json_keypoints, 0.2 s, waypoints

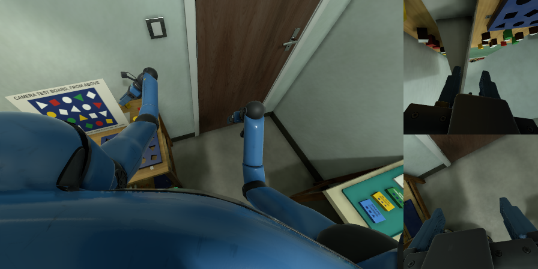R 566 -65 910, 41 13 -90, 29 -96 0, 94. L 506 590 945, -59 66 -46, -80 -51 31, 34. Base. Camera 95 17 1516, 48 13 -87, 25 -97 0
{"right": {"points": [516.1, -79.9, 1018.2, 549.1, -10.3, 910.0, 582.5, -119.3, 910.1]}, "left": {"points": [577.3, 511.7, 1000.6, 484.3, 576.7, 953.2, 527.7, 604.2, 936.5]}, "base": [0.0, 0.0, 0.000]}

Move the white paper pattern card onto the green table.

{"right": {"points": [515.8, -80.1, 1018.2, 548.8, -10.6, 909.9, 582.1, -119.6, 910.1]}, "left": {"points": [581.1, 514.3, 997.1, 488.1, 578.9, 949.0, 531.5, 606.2, 932.1]}, "base": [-0.1, -0.2, 0.000]}
